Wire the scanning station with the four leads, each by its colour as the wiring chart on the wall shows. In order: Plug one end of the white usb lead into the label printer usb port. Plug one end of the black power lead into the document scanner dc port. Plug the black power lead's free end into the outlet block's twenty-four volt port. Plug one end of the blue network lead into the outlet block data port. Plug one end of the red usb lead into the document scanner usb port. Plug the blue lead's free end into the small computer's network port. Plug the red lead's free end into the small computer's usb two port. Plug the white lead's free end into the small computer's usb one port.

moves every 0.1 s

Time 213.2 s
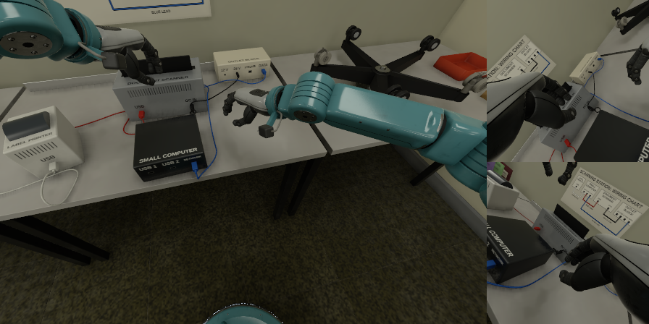C552 R496588350467593517443466574027t518550620i521589625m504595628e594555294 L450557347504597525484526405022t518449620i521412626m504412625e384528274 E500552

B486550493
B485553493
B484556492
B483559492
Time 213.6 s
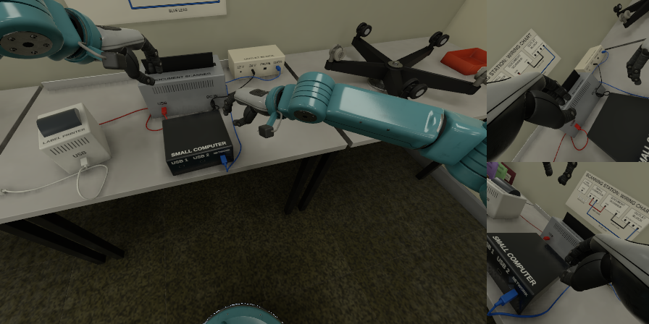C552 R496588350467593517443466574027t518550620i521589625m504595628e595555294 L450557347504597525484526405022t518449620i521412626m504412625e384528274 E500552

B483561491
B482563491
B482565491
B481567491
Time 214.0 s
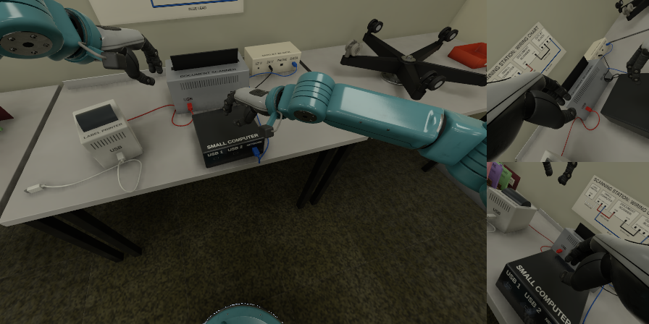C552 R496587350467593517443466574027t518550620i521589625m504595628e595555294 L450557347504597525484526405022t518449620i521412626m504412625e385528274 E500552

B481569490
B481570490
B480571490
B480571490
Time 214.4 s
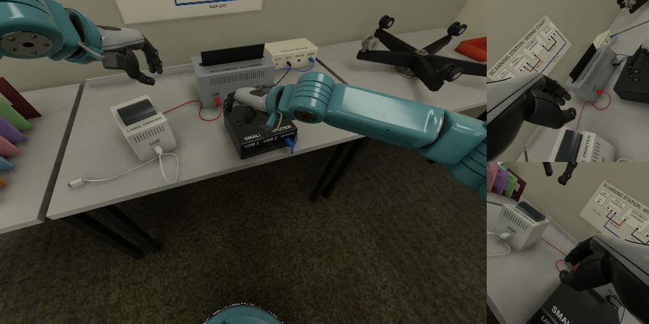C552 R496588350467593517443466574027t518550620i521589625m504595628e596555294 L450557347504597525484526405022t518449620i521412626m504412625e385528274 E500552

B480571490
B480571490
B480571490
B481570490
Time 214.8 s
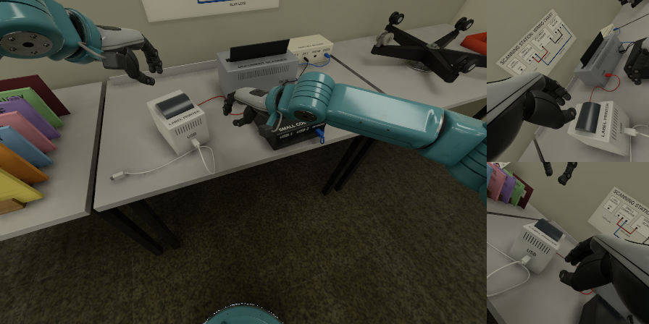C552 R496588350467593517443466574027t518550620i521589625m504595628e596555295 L450557347504597525484526405022t518449620i521412626m504412625e385528274 E500552

B481569491
B481568491
B481566491
B482564491
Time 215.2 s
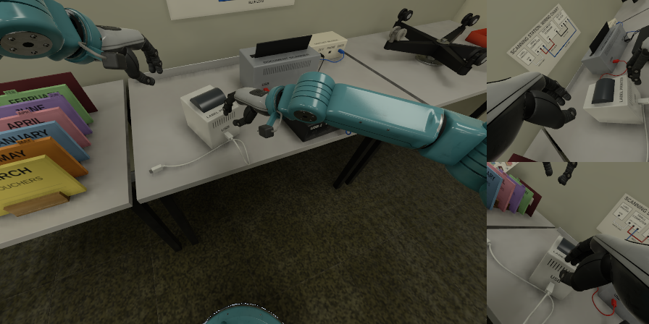C552 R496587350467593517443466574027t518550620i521589625m504595628e596555294 L450557347504597525484526405022t518449620i521412626m504412625e385528274 E500552

B483562491
B483559491
B484557492
B485554493
